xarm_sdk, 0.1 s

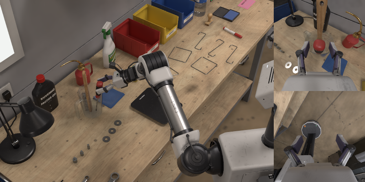R 564 -248 412, 0 0 -100, 0 -100 0, 96. L 670 540 182, 15 88 -45, 99 -17 0, 60. Camera -672 536 1479, 70 -9 -71, -14 -99 -1
right.set_servo_cartesian([563.8, -247.6, 412.1, 180.0, 0.1, 0.0])
right.set_gripper_position(850)
left.set_servo_cartesian([669.5, 539.5, 182.3, 179.5, -63.4, 80.7])
left.set_gripper_position(534)

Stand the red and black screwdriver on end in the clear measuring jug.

right.set_servo_cartesian([563.9, -247.5, 412.1, 180.0, 0.1, 0.0])
left.set_servo_cartesian([669.1, 533.5, 182.2, 179.4, -63.3, 80.8])
